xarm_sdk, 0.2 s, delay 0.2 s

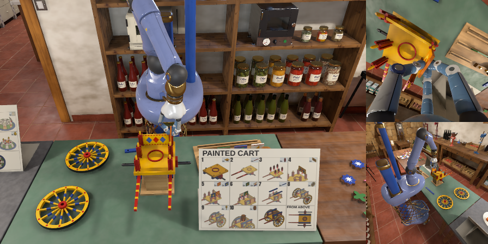R 418 55 244, -3 -11 -99, 1 99 -11, 2, tips 0 -12 146, 6 5 144, -5 4 145. Base. Camera 1284 90 937, -80 1 -60, 3 100 -2
arm.set_servo_cartesian([417.5, 54.5, 244.3, -173.8, -1.6, 179.5])
arm.set_gripper_position(9)
arm.move_thumb(0.0, -12.3, 145.6)
arm.move_index(6.1, 4.6, 144.1)
arm.move_middle(-4.7, 4.4, 144.6)
base.move(0.0, 0.0, 0.0)

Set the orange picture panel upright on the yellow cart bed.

arm.set_servo_cartesian([417.6, 51.6, 242.0, -177.0, -1.9, 180.1])
arm.set_gripper_position(0)
arm.move_thumb(0.0, 1.4, 138.4)
arm.move_index(-8.1, -4.2, 134.5)
arm.move_middle(10.2, -5.7, 133.6)
